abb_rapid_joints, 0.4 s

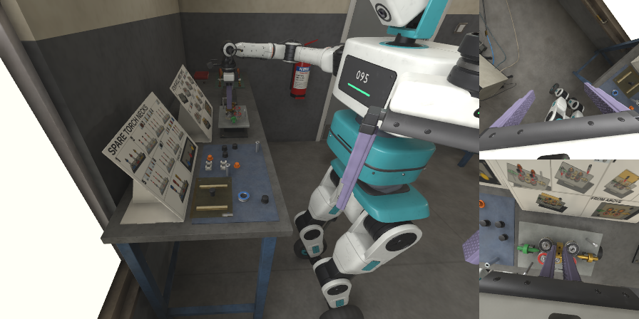R joints 75 75 -70 83 -95 95 12, 447 -517 122, 0 0 -100, -8 -100 0, 15. L joints 155 78 -119 117 -63 115 -89, 306 378 323, 0 0 -100, 76 -65 0, 128. Torso joints 377. Base. Camera 532 523 542, -11 -80 -59, -99 13 1
T_ROB_R: MoveAbsJ [75.1,74.9,-70.4,83.1,-94.5,94.6,11.8], vmax, fine, tool0;
T_ROB_R: g_MoveTo 15.4;
T_ROB_L: MoveAbsJ [154.6,78.2,-118.9,116.6,-62.6,115.1,-89.3], vmax, fine, tool0;
T_ROB_L: g_MoveTo 128.0;
Set_torso [376.8];
Set_base [0.0,0.0,0.0];

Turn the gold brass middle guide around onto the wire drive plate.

T_ROB_R: MoveAbsJ [74.2,74.9,-70.7,83.1,-94.6,93.4,11.7], vmax, fine, tool0;
T_ROB_R: g_MoveTo 9.5;
